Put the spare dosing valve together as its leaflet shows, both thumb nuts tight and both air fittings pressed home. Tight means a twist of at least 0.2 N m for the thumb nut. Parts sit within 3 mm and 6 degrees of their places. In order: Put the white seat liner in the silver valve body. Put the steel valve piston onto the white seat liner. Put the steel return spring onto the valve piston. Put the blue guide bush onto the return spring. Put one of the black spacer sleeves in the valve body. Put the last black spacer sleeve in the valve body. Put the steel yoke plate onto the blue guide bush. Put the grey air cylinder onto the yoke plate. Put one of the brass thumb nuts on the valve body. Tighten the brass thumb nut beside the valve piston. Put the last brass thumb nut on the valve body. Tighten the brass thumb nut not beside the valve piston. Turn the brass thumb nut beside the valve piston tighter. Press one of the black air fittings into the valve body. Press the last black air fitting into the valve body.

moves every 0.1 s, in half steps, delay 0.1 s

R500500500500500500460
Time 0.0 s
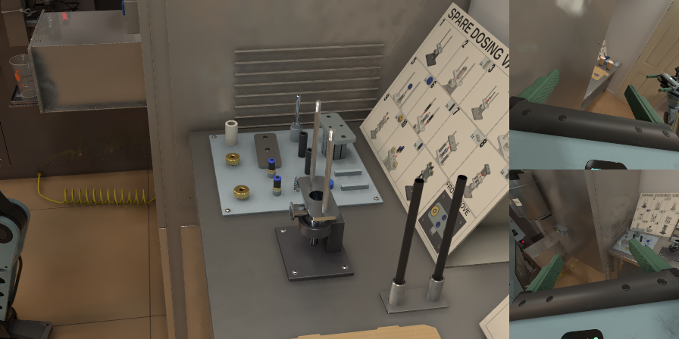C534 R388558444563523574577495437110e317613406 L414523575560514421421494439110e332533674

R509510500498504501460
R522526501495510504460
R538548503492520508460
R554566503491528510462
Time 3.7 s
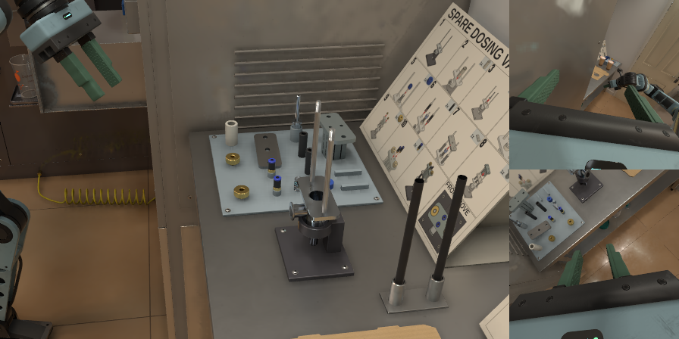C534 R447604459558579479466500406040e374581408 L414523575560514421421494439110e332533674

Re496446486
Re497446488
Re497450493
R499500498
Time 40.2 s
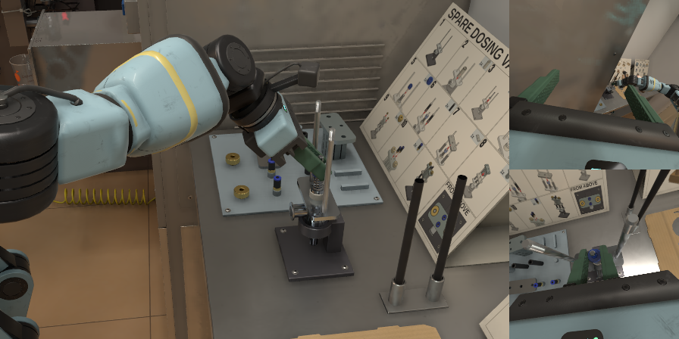C534 R526621432567574510514500401020e444572365 L418523558590514459460494409110e298533606

hold
hold
hold
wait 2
R479500496
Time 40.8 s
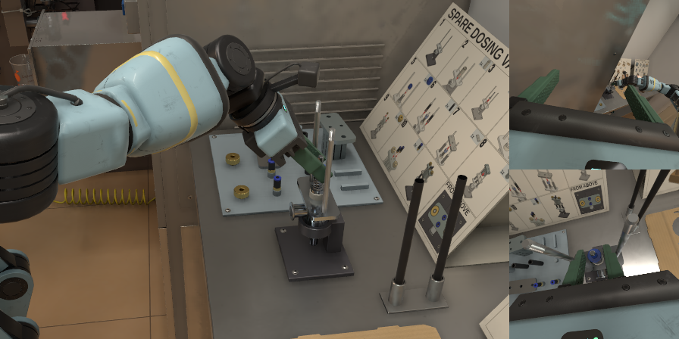C534 R526621432567574510514500401030e444572365 L418523558590514459460494409110e298533606

R455500496
R429502496
R420506506
R449514539498500501500e511502510
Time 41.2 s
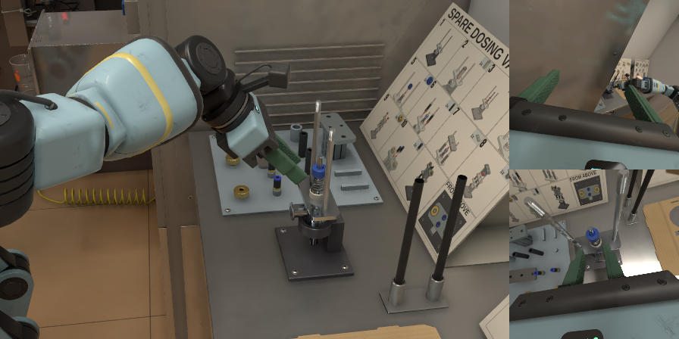C534 R513622432567573510514500401030e439571360 L418523558590514459460494409110e298533606

R491526576e554516549
R524530596
R536534598
R538526597
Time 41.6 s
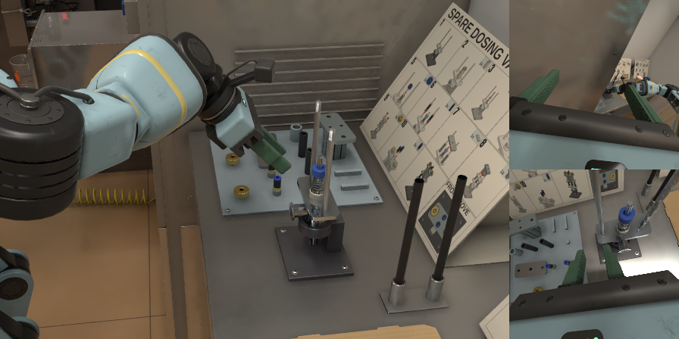C534 R515628451567574510514500401030e452576374 L418523558590514459460494409110e298533606

R536528593
R537528595e549522592
R539528594e542518593
R538528593
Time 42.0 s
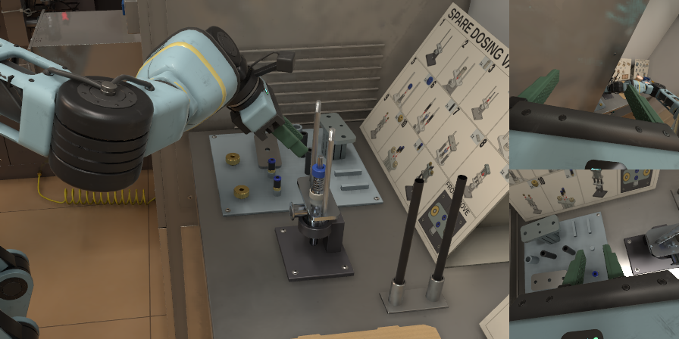C534 R523634471567574509514500401030e463582394 L418523558590514459460494409110e297533606

R532530584
R524528560
R514528533
R505518511
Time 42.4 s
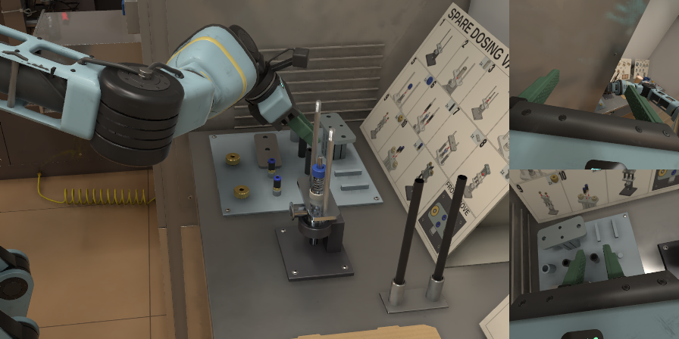C534 R529640485567574509514500401030e466586408 L418523558590514459460494409110e297533606

hold
R500500500
hold
R500502500
R502512499
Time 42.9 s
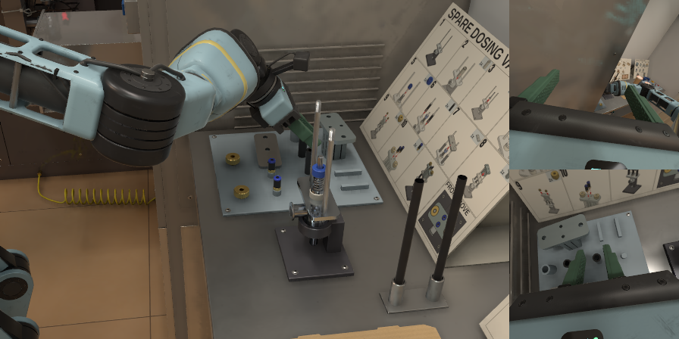C534 R529641485567574510514500401030e466587409 L418523558590514459460494409110e297533606

R502522499501500502500
R500526500
R498524501
R498524501
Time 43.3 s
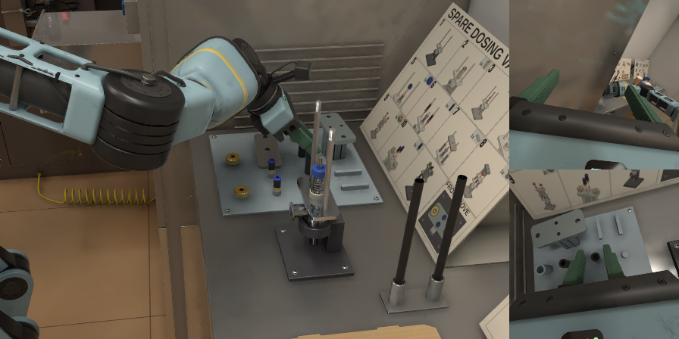C534 R529646485566574510514500401030e466589409 L418523558590514459460494409110e298533606

R500522500
R500512500
hold
hold
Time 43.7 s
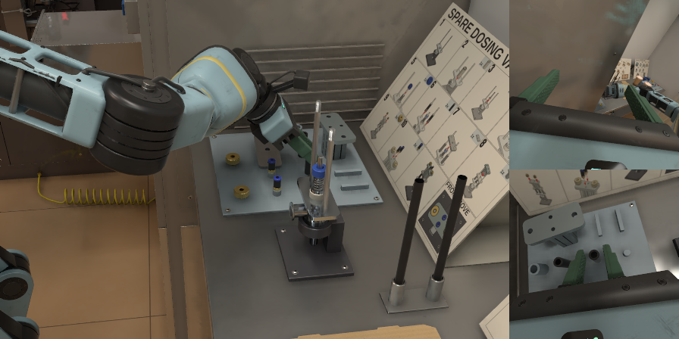C534 R529649485566574510514500401030e465591410 L418523558590514459460494409110e297533606

R500500500500500500470
hold
hold
hold
hold
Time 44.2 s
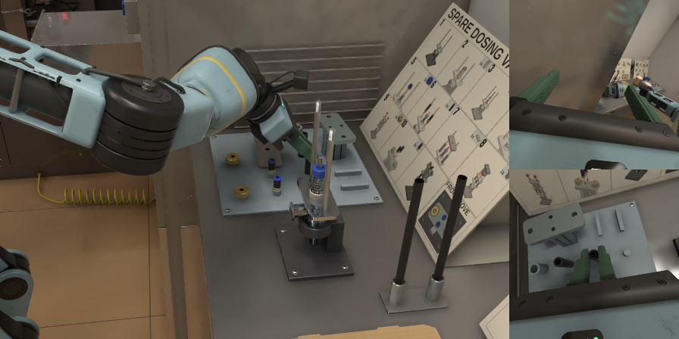C534 R529649485566574510514500401015e465591410 L418523558590514459460494409110e297533606

hold
R499480498
R498460494e506474489
R491444475
R483442451
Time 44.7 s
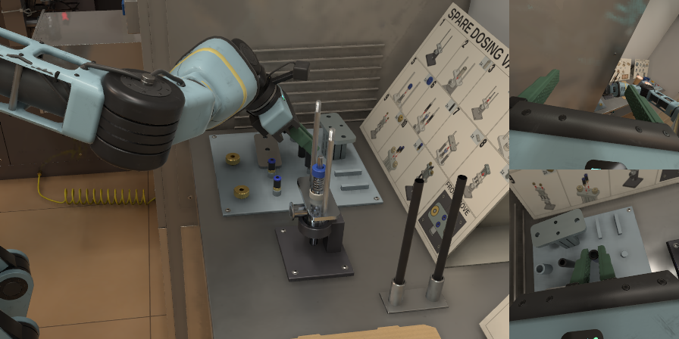C534 R528642483566574510514500401015e466586406 L418523558590514459460494409110e297533606

R477436432
R474432424
R474428420
R471430419
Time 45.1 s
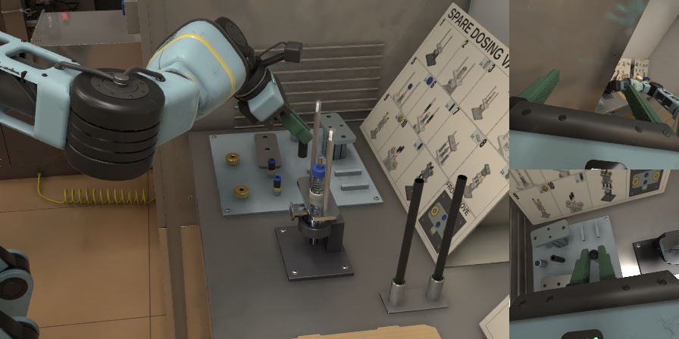C534 R522627467566574510514500401015e461579389 L418523558590514459460494409110e298533606

R471430419
R472430421e457458427
R474428420e452458429
R472430421e444464431
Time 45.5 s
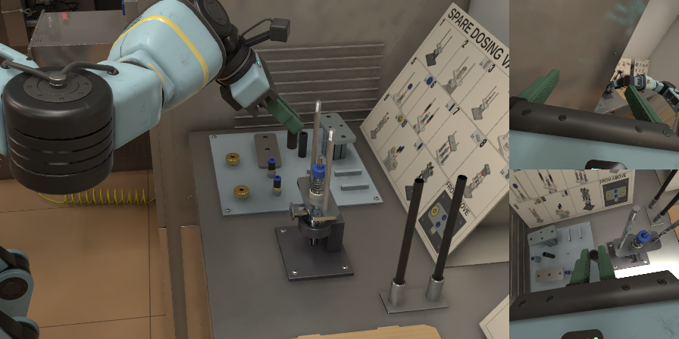C534 R516612450566574510514500401015e452571372 L418523558590514459460494409110e298533606

R471428419
R471428419
R472434421
R479430422
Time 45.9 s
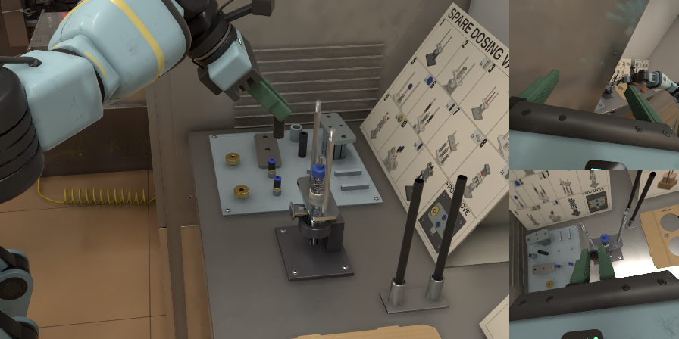C534 R510596432567574510514500401015e438565359 L418523558590514459460494409110e297533606

R504438433
R531450452
R549472477
R547492497
